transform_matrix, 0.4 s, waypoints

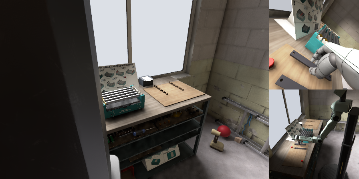R 640 68 51, 0 0 -100, 35 -94 0, 19, tips 20 37 148, 30 75 150, 8 76 149, -14 51 67. Base. Camera -275 -129 633, 88 -16 -44, -18 -98 -1
matrix: 0.938 0.345 0.005 0.640 0.345 -0.938 0.003 0.068 0.006 -0.001 -1.000 0.051; gripper: 0.019; thumb: 0.020 0.037 0.148; index: 0.030 0.075 0.150; middle: 0.008 0.076 0.149; ring: -0.014 0.051 0.067
base: 0.000 0.000 0.000

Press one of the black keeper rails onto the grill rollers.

matrix: 0.950 0.311 0.009 0.642 0.311 -0.950 0.014 0.042 0.013 -0.010 -1.000 0.156; gripper: 0.004; thumb: 0.021 0.050 0.144; index: 0.029 0.068 0.148; middle: 0.007 0.070 0.147; ring: -0.014 0.051 0.068
